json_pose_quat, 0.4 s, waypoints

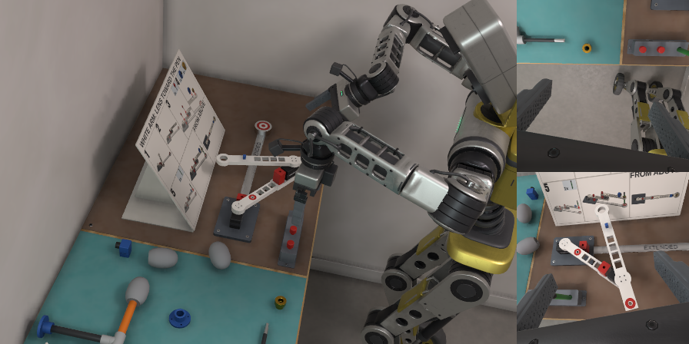R 451 95 1118, 65 25 -72, 38 -92 2, 110. L 358 419 1165, 0 0 -100, 0 -100 0, 110. Base. Camera 151 1474 2219, 22 -70 -68, -92 -38 10
{"right": {"position": [0.451, 0.095, 1.118], "rotation": [0.064, -0.908, -0.186, -0.371], "gripper": 0.110}, "left": {"position": [0.358, 0.419, 1.165], "rotation": [0.000, 1.000, 0.000, 0.001], "gripper": 0.110}, "base": [0.000, 0.000, 0.000]}

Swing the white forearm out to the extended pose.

{"right": {"position": [0.452, 0.094, 1.117], "rotation": [0.064, -0.908, -0.186, -0.370]}, "left": {"position": [0.360, 0.419, 1.164], "rotation": [0.000, 1.000, 0.000, 0.000]}, "base": [0.071, 0.000, 0.002]}
